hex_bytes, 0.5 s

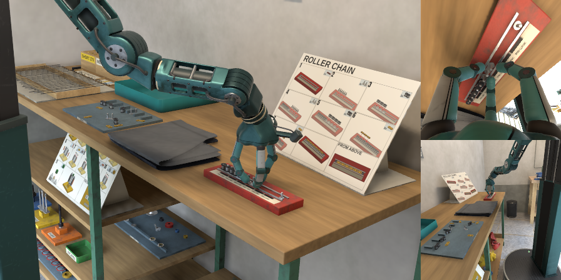R 119 512 1194, 0 100 0, -79 0 -62, 26, tips 0 -22 152, 18 10 152, -18 10 152. Base. Camera 551, 1 33 94, 100 -3 0

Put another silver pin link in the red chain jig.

8048016D4800800800D21800800800800800800800800800800800800
